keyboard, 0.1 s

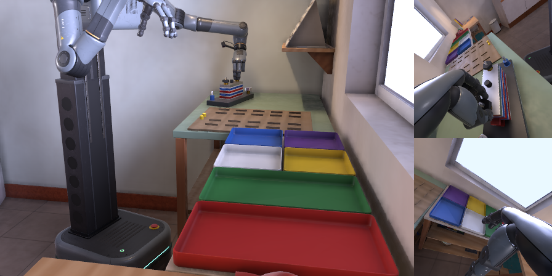R -155 36 1277, 0 100 0, 88 0 -47, 96, tips 17 -13 122, 29 106 123, 6 107 125, -18 107 121. L 151 275 2089, 0 100 0, 5 0 100, 23, tips 18 -26 124, 25 -66 125, 6 -66 125, -14 -43 56. Base. Camera 1198, 0 28 96, 100 0 0

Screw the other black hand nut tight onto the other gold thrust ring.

L> thumb 2 4 1 index 0 -3 1 middle 0 -3 1
